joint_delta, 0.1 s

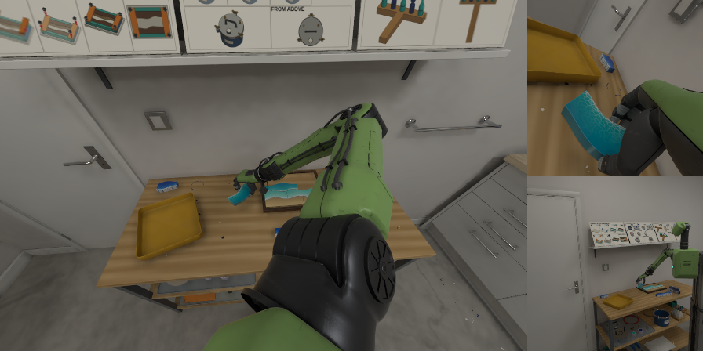R joints -45 93 105 -10 87, 428 -435 974, 14 0 -99, 98 13 14, 42, tips 15 17 124, 23 74 125, 6 75 125, -10 43 56. Torso joints 820. Base. Head -57 46. Camera 94 -68 1576, 38 -59 -72, -84 -54 0

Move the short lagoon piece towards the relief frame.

R465561502522533485t503537489i498481495m500481493r500500500 B500500500
